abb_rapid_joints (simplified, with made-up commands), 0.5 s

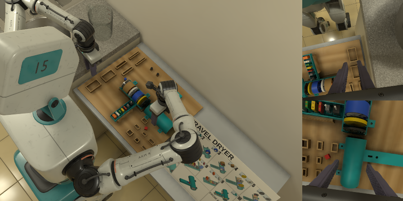R joints 111 24 -125 96 -72 64 -32, 473 -128 44, 1 0 -100, 100 5 1, 82. L joints 117 55 -103 129 108 -88 72, 334 205 157, 0 0 -100, 1 100 0, 28. Torso joints 363. Base. Camera 7 -468 1279, 35 31 -89, 76 -64 7
T_ROB_R: MoveAbsJ [111.2,24.5,-125.2,96.0,-71.9,63.6,-31.9], v10, fine, tool0;
T_ROB_R: g_MoveTo 82.3;
T_ROB_L: MoveAbsJ [117.4,55.1,-103.4,129.4,107.8,-87.6,71.6], v10, fine, tool0;
T_ROB_L: g_MoveTo 27.8;
Set_torso [362.5];
Set_base [0.0,0.0,0.0];

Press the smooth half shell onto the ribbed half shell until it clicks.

T_ROB_R: MoveAbsJ [109.7,23.3,-127.3,95.3,-72.6,60.6,-31.2], v50, fine, tool0;
Set_base [-0.1,0.0,0.0];
